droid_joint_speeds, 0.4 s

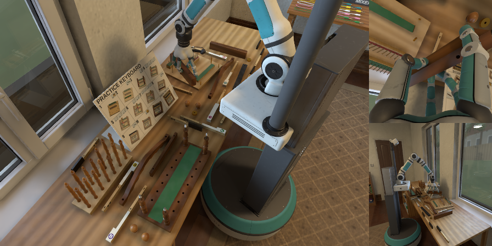R joints -4 30 114 1 33 -69, 555 48 159, 3 -1 -100, 30 95 0, 23, tips 0 -21 146, 89 -29 145, 10 16 145, -9 16 145, -89 -29 145. Torso joints 672. Base. Camera -210 812 1017, 44 -45 -77, -71 -70 0

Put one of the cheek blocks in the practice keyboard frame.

[0.26, 0.30, -0.47, 0.07, 0.15, -1.29, 0.95, 0.000, 0.000, 0.000, 0.000, 0.000, 0.000, 0.003, 0.000, 0.000, -0.003, 0.000, 0.002, 0.000, 0.000, 0.000, 0.000, 0.000, 0.000, 0.000]
